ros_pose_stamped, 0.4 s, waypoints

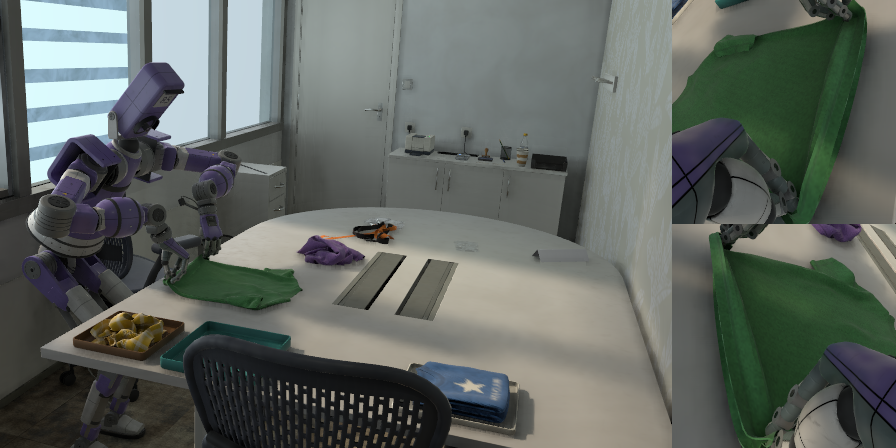R 357 -184 48, -15 -15 -98, 69 69 -21, 0, tips 13 42 124, 22 52 126, 2 50 125, -13 47 122. L 356 85 47, -15 15 -98, -70 69 21, 0, tips 13 -58 119, 23 -52 126, 4 -41 121, -12 -47 121. Base. Camera 1306 -2013 782, -22 94 -26, 97 24 6
right_pose: {position: {x: 0.3567, y: -0.1840, z: 0.0478}, orientation: {x: -0.379, y: -0.920, z: 0.096, w: 0.040}}
right_gripper: {position: 0.0000}
right_thumb: {thumb_x: 0.0134, thumb_y: 0.0421, thumb_z: 0.1240}
right_index: {index_x: 0.0218, index_y: 0.0518, index_z: 0.1261}
right_middle: {middle_x: 0.0024, middle_y: 0.0504, middle_z: 0.1250}
right_ring: {ring_x: -0.0128, ring_y: 0.0470, ring_z: 0.1217}
left_pose: {position: {x: 0.3559, y: 0.0848, z: 0.0473}, orientation: {x: 0.384, y: -0.917, z: -0.097, w: 0.041}}
left_gripper: {position: 0.0000}
left_thumb: {thumb_x: 0.0135, thumb_y: -0.0577, thumb_z: 0.1191}
left_index: {index_x: 0.0226, index_y: -0.0517, index_z: 0.1259}
left_middle: {middle_x: 0.0044, middle_y: -0.0411, middle_z: 0.1207}
left_ring: {ring_x: -0.0124, ring_y: -0.0472, ring_z: 0.1212}
base: {forward: 0.0000, left: 0.0000, turn_left: 0.000}

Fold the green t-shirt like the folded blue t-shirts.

right_pose: {position: {x: 0.3564, y: -0.1844, z: 0.0449}, orientation: {x: -0.379, y: -0.920, z: 0.088, w: 0.037}}
right_gripper: {position: 0.0004}
right_thumb: {thumb_x: 0.0219, thumb_y: 0.0850, thumb_z: 0.0963}
right_index: {index_x: 0.0178, index_y: 0.0223, index_z: 0.1096}
right_middle: {middle_x: 0.0047, middle_y: 0.0379, middle_z: 0.1176}
right_ring: {ring_x: -0.0128, ring_y: 0.0474, ring_z: 0.1216}
left_pose: {position: {x: 0.3554, y: 0.0854, z: 0.0454}, orientation: {x: 0.385, y: -0.918, z: -0.093, w: 0.039}}
left_thumb: {thumb_x: 0.0211, thumb_y: -0.0859, thumb_z: 0.0982}
left_index: {index_x: 0.0182, index_y: -0.0250, index_z: 0.1111}
left_middle: {middle_x: 0.0058, middle_y: -0.0356, middle_z: 0.1173}
left_ring: {ring_x: -0.0124, ring_y: -0.0470, ring_z: 0.1211}
